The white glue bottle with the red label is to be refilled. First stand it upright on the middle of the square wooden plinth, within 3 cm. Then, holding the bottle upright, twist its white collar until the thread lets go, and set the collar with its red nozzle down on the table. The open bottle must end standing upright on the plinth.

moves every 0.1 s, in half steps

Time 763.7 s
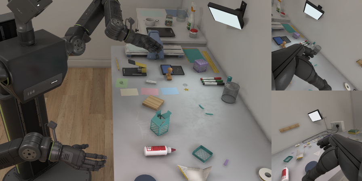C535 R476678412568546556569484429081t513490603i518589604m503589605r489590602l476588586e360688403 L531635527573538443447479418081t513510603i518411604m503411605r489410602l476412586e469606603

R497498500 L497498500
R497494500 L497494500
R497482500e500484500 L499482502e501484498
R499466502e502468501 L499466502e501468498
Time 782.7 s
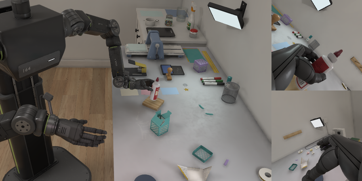C535 R477650412568546556569484429081t513490603i518589604m503589605r489590602l476588586e360660403 L538704552565497424424500435034t513485605i518438605m503438605r489438602l476441592e473649608

Ll501502500
L500502500501500498500
L502512497502500497500
L504520495e480536493
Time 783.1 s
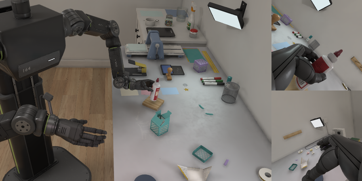C535 R476650412568546556569484429081t513490603i518589604m503589605r489590602l476588586e360660404 L539706552565497424424501435034t513485605i518438605m503438605r489438602l477441592e473650607

L501520496502500497500e476536495
L498516499
L497512500
L496508502
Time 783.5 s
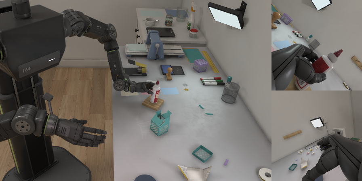C535 R476650412568546556569484429081t513490603i518589604m503589605r489590602l476588586e360660403 L539709551565497424424502435034t513485605i518438605m503438605r489438602l477441592e469655606

L494506505
L492504507
L491502508
L492500507
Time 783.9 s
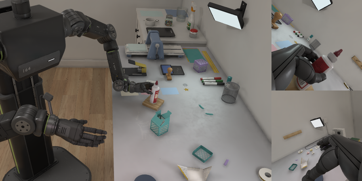C535 R476650412568546556569484429081t513490603i518589604m503589605r489590602l476588586e360660403 L538710552565497424424502435034t513485605i518438605m503438605r489438602l477441592e469656606

L494498505
hold
hold
Lt499473491
hold
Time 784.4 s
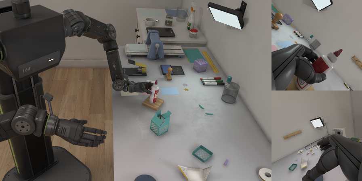C535 R476650412568546556569484429081t513490603i518589604m503589605r489590602l476588586e360660403 L538710553565497424424502435034t513485605i518438605m503438605r489438602l477441592e469655607

hold
hold
L498500499
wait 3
Lt500485497i500508499m500505499r500502500l500501500
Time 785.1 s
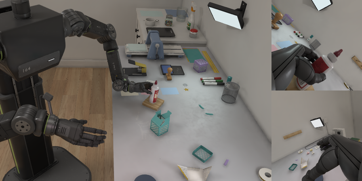C535 R476650412568546556569484429081t513490603i518589604m503589605r489590602l476588586e360660403 L538710553565497424424502435035t513485604i518438605m503438605r489438602l477441592e469655607

Lt500499500i500501500m500501500r500501500l500501500
Lt500501500i500499500m500499500r500499500l500499500
Lt500501500i500498500m500498500r500498500l500498500
Lt500501500i500498500m500498500r500497500l500497500
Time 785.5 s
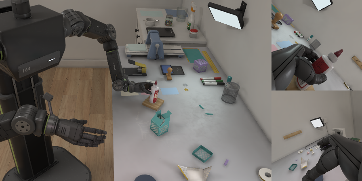C535 R476650412568546556569484429081t513490603i518589604m503589605r489590602l476588586e360660403 L538710553565497424424502435039t513487604i518436606m503436605r489436602l477440592e469655607

Lt499502500i500497500m500497500r500497500l500497500
Lt500506500i500494500m500494500r500493500l500492500
Lt500504500l500489500
Ll500492500
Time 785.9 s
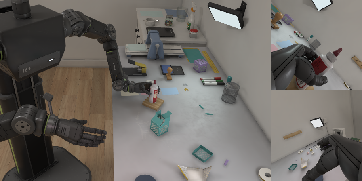C535 R476650412568546556569484429081t513490603i518589604m503589605r489590602l476588586e360660403 L538710553565497424424502435049t513492604i518430606m503430605r489430602l477429592e469655607

hold
L502498497502502501500
L509500487506504505500
L517502477510508507500
L521506471512510511500t500499500
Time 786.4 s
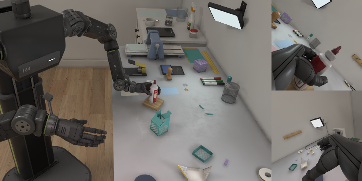C535 R476650412568546556569484429081t513490603i518589604m503589605r489590602l476588586e360660403 L539710551564500423423502436050t513492604i518430606m503430605r489429602l477428592e470655606

L521508471512510511500
L521510471513510509500
L516508475511510508500
L509504484
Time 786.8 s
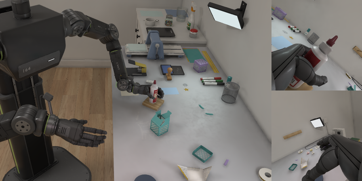C535 R476650412568546556569484429081t513490603i518589604m503589605r489590602l476588586e360660403 L543713545559509420419502441049t513491604i518430606m503430605r489429602l477428592e472655605

hold
hold
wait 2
Ri499500500m500490501r500495501l500499500
Ri497500500m500464490r500472498l501485506
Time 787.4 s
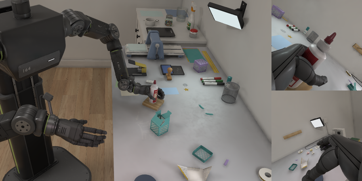C535 R476650412568546556569484429081t513490603i518589604m503587606r489589602l476587586e360660403 L544713545557511419418502443049t513491604i518430606m503430605r489429602l477428592e473654605

Ri496500500m501451469r501448478l504459500
Ri496500500m502464462r502455460l506448478
Rm501484472r500477459l504465462
Rm501496488r501495476l501488467
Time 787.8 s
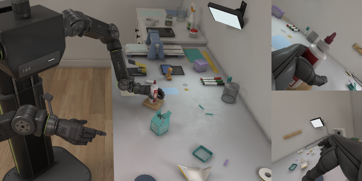C535 R476650412568546556569484429061t513490603i513589604m505538569r491535565l482533567e360660403 L544713545557511419418502443049t513491604i518430606m503430605r489429602l477428592e473654605

Rm500498494l500499486
Rm500500496r501499497
Rl501500498
R499496504506500499500r500500499
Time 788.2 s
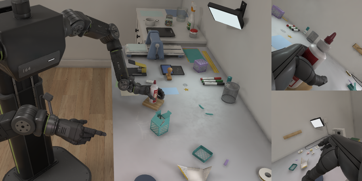C535 R476650412568546556569484429061t513489603i513589604m505537563r492533556l482532552e360660403 L544713545557511419418502443049t513491604i518430606m503430605r489429602l477428592e473654605

R499492512517500497500e501498498
R500488520532498497500l500500499e501498498
R500480527549498494500e500496497
R501474533566498494500e501498498
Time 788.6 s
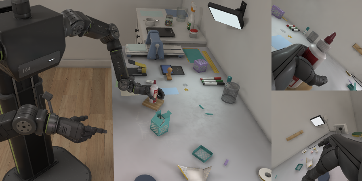C535 R477648415569538562569492428061t513489603i513589604m505537562r492534556l482532551e360660403 L544713545557511419418502443049t513491604i518430606m503430605r489429602l477428592e473654605

R502466538582498493500e501498498
R500462540597496497500e503498500
R499456539613494499500e503498500
R499454534628492502500e503498500
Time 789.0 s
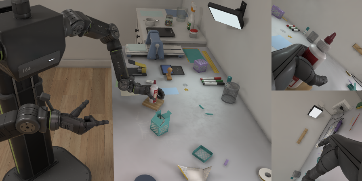C535 R477640422568495573571531437061t513489603i513589604m505537562r492534556l482532551e360660403 L544713545557511419418502443049t513491604i518430606m503430605r489429602l477428592e473654605

R499452529641490507500e503498500
R499454519654488514500e502496497
R497462510665486520500e501498498
R500470500674482524500e501498498
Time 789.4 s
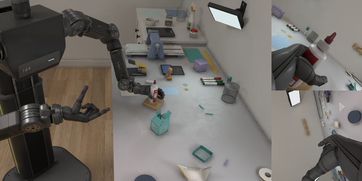C535 R478631425567442547569572491061t513489603i513589604m505537562r492534556l482532551e360660403 L544713545557511419418502443049t513491604i518430606m503430605r489429602l477428592e473654605

R502482494683480528500
R504496491688476532500
R506510489693474535500
R507524490696472538500
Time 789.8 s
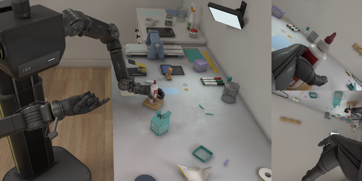C535 R479629422577439482553544573061t513489603i513589604m505537562r492534556l482532551e361659403 L544713545557511419418502443049t513491604i518430606m503430605r489429602l477428592e473654605

R509536492699472537500e504500498
R507546498697474536500e504500498
R503550502695478535500e502496497
R502554507692482532500e501498498
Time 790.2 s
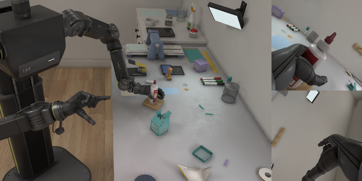C535 R481638420590502456539452579061t513489603i513589604m505537562r492534556l482532551e361659402 L544713545557511419418502443049t513491604i518430606m503430605r489429602l477428592e473654605

R500558510686486531500e501498498
R499558512677492529500e503498500
R496556512669498527500e501496498
R493554512658504525500e501496498
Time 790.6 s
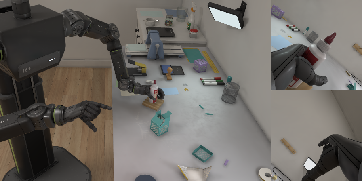C535 R482650423587550494550413500061t513489603i513589604m505537562r492534556l482532551e361659402 L544713545557511419418502443049t513491604i518430606m503430605r489429602l477428592e473654605

R492552511647510524500e502496497
R490552510632514523500e502496497
R488548509618518522500e502496497
R490544507602520520500e501498498
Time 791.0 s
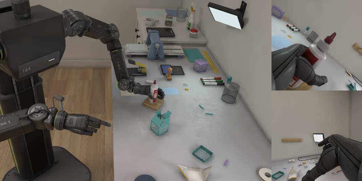C535 R480659426580550532557450435061t513489603i513589604m505537562r492534556l482532551e361658402 L544713545557511419418502443049t513491604i518430606m503430605r489429602l477428592e473654605

R488538506587520517500e503498500
R489532504569518514500e501498498
R490526503553514512500e501496498
R493518502537510510500e501498498
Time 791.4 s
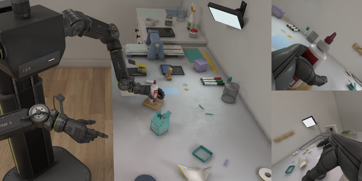C535 R479665427581540544551490415061t513489603i513589604m505537562r492534556l482532551e361658402 L544713545557511419418502443049t513491604i518430606m503430605r489429602l477428592e473654605

R494510501522506507500e501498498
Re501498498
hold
hold
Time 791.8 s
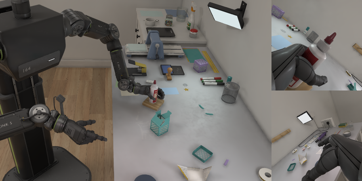C535 R478667427581538546549500413061t513489603i513589604m505537562r492534556l482532551e361658402 L544713545557511419418502443049t513491604i518430606m503430605r489429602l477428592e473654605

hold
hold
hold
R494498501
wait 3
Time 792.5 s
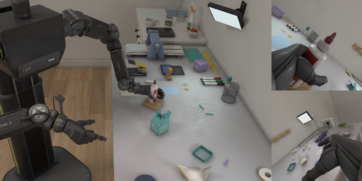C535 R478666428581538546549500413061t513489603i513589604m505537562r492534556l482532551e361658402 L544713545557511419418502443049t513491604i518430606m503430605r489429602l477428592e473654605

R500502500t500501500i500496501 Lt500499500i500501500m500501500r500501500
R503504502t500506501i500489501 Lt500495500i500504500m500505500r500505500l500504500
R505506504t500512501i500485501
R504506505t500515501i500487500 Lt500495500i500505500m500505500r500505500l500504500
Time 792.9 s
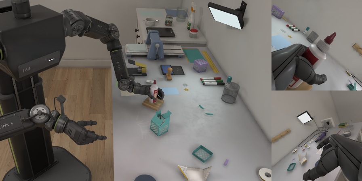C535 R479667428581538546549500413045t513499604i513575605m505537562r492534556l482532551e362658402 L544713545557511419418502442041t513487604i518433606m503434605r489434602l477432592e473654605

R504508505t500513500i500494500 Lt500496500i500505500m500505500r500505500l500504500
R504508505t500510500i500494500 Lt500496500i500505500m500505500r500506500l500504500
R505508504t500512499i501485499m500500499r500500499l500501499 Lt500496500i500506500m500506500r500506500l500504500
R505508504t500501500i500498500m501500500r500501500 Lt500496500i500506500m500506500r500506500l500504500
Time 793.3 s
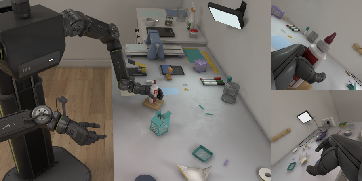C535 R480669429581538546549500413024t513513604i513563605m505537562r492534555l482533550e363660403 L544713545557511419418502443029t513482604i518440606m503441606r489441602l477437592e473654605

R505508504t500510499i500491499l500500499 Lt500496500i500506500m500506500r500506500l500504500
R505508504t500498500i500505500m500500501r500500501l501500500 Lt500496500i500507500m500506500r500506500l499504500
R504506505i500504500 Lt500496500i500506500m500506500r500506500l499504500
R504506505 Lt499496500i500507500m500506500r500506500l500505500
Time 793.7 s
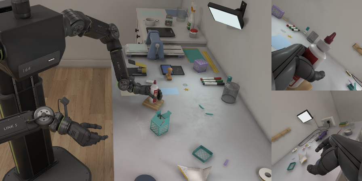C535 R481670429581538546549500413026t513513604i513566605m505537563r492534556l483533550e364661404 L544713545557511419418502442017t513478604i518448606m503448606r489448603l477442592e473654605

R504508505 Lt499500500m500506500r500506500l500505500
R505508504 Li500501500m500506500r500506500l500506500
R505508504 Lt500501500m500506499r500506499l500506500
R505506504 Lt501490498i499507498m500503499r500506499l500505500
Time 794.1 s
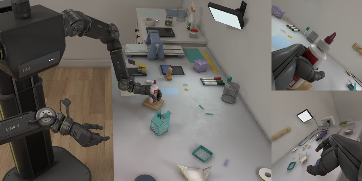C535 R483672430581538546549500413028t513512604i513567605m505537563r492534556l483533550e365662404 L544713545557511419418502443014t513479605i518449606m503456605r489456602l476448592e473654605

R505506504 Lt503470489i499518493m501506496l501502500
R505506504 L497496498t506457475i498526486m501510493l501503499
R505508504 L492478487t506461473i498524485m501510493l501505498
R504508505 L487456473t504468479i498520488m500506496l501506498
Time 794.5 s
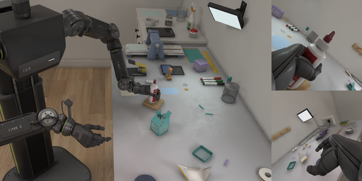C535 R484673431580538546549500413028t513512604i513567605m505537563r492534556l483533550e366664405 L543711543557511419418502442000t514463598i518458603m504464599r489459602l477451591e473654605

R504508505 L480432456t504472483i498521488m500502499
R504506505 L472418440
R505506504 L465418417500506500500
R505508504 L457430396500510500500
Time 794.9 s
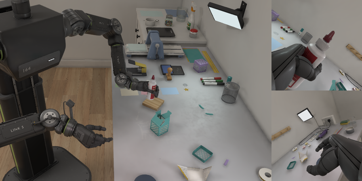C535 R485675431581538546549500413028t513512604i513567605m505537563r492534556l483533550e368665406 L539698532556512418418501443000t514464599i517458603m504465599r489459602l477451591e476647606

R505508504 L451450382500516500500
R505508504 L448468372500518500500
R504506505 L444482367500520500500
R504506505 L443490366498522499500
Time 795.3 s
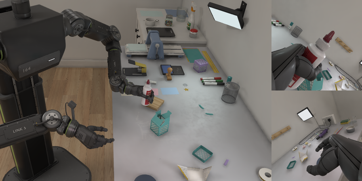C535 R486676432581538546549500413028t513512604i513567605m505537563r492534556l483533550e369666407 L530693510548512413413501451000t514464600i517458603m504465599r489459602l477451591e475656602

R504506505e508502503 L443496366498522499500t503471482l502504499
R505506504e506502502 L443498366500522500500e505572426
R503506502e506502502 L444498364500522500500e541544414
R503506502e505504504 L444498364500522500500e572518402
